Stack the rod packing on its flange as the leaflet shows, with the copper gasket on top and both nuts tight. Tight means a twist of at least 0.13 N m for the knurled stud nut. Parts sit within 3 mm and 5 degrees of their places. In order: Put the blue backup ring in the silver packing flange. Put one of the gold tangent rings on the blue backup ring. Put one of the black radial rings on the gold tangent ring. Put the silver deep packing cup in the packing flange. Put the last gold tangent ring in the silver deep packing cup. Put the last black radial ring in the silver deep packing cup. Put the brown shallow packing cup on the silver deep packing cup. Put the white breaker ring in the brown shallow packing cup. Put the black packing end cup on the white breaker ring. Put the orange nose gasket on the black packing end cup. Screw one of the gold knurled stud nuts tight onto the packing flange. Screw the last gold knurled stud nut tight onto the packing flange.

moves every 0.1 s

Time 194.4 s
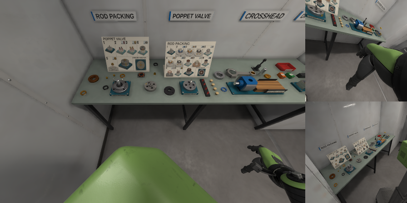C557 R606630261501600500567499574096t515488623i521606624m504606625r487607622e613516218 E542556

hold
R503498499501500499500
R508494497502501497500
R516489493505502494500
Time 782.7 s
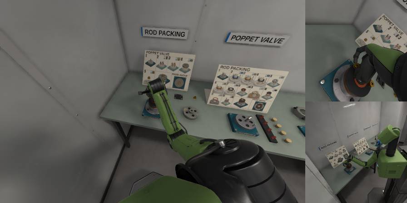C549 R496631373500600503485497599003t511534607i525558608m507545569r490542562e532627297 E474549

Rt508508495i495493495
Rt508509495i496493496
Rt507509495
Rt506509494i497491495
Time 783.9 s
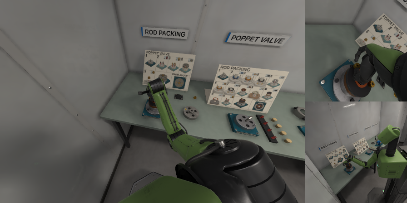C549 R496632373500600502485498599008t510531606i527563608m507545569r490542562e532627297 E474549

Rt494504500i504494500
Rt501507499i498492498
Rt506510497i494490496
Rt508509497i494492496
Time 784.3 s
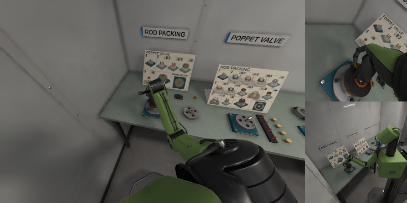C549 R496631373500600502485498599001t508535607i527557607m507545569r490542562e532627297 E474549

hold
Rt508508497
Ri497493496
Rt508508496i496493496
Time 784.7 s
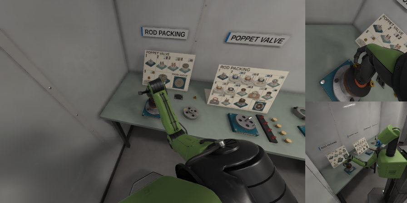C549 R496631373500600503485497599003t511533607i525558608m507545569r490542562e532627297 E474549

Rt508509495
Rt508509495i496492495
Rt507509495
Ri498491495
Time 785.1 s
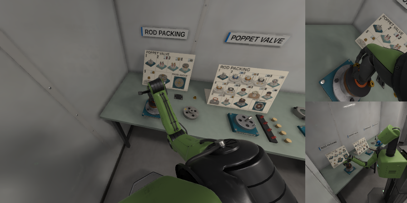C549 R496631373500600503485497599005t518532607i519560609m507545569r490542562e532627297 E474549

Rt502500499i498500499
Rt501499499i499502499
Rt501498499i500505499
Rt499498499i501504500
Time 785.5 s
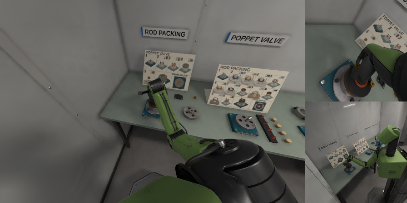C549 R496632373500600502485498599009t519531606i518564608m507545569r490542562e532627297 E474549

Rt495499500i505502500
Rt490501500i509498500
R500500500t488502500i510496500
Rt492503500i506495500
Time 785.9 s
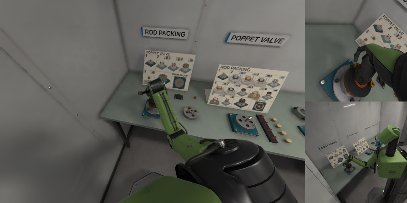C549 R496632373500600502485498599008t510531606i527563608m507545569r490542562e532627297 E474549

Rt499506499i501493499
Rt505510498i496491497
Rt507511497i494490496
Rt507508498
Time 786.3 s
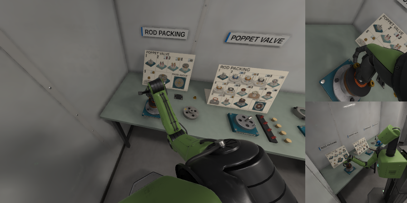C549 R496631373500600503485498599000t508535607i527556608m507545569r490542562e532627297 E474549

Rt507507497
Rt508507496i495494496
Rt509508496
Rt509508495i495494495
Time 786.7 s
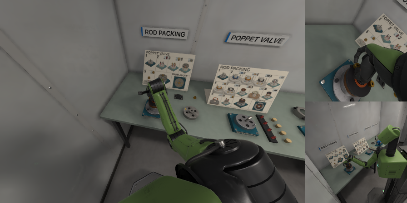C549 R496631373500600503485497599003t511534607i525558608m507545569r490542562e532627297 E474549

Rt508509495i496493495
Rt507509494i496492495
hold
Rt504510495
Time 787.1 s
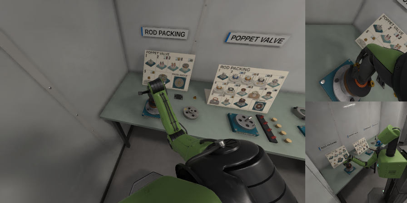C549 R496632373500600503485497599005t518533607i519560609m507545569r490542562e532627297 E474549

Rt501499499i499501499
Rt501498499i499504499
Rt500498499i499505500
Rt497499499i503503500
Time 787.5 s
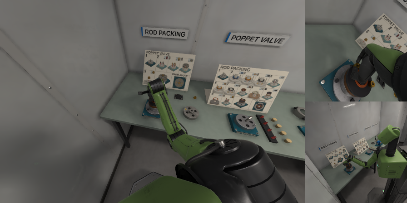C549 R496632373500600502485498599009t519530606i518564608m507545569r490542562e532627297 E474549

Rt492500500i508500500
Rt488502500i511497500
Rt489502500i508496500
Rt496505500i503494500
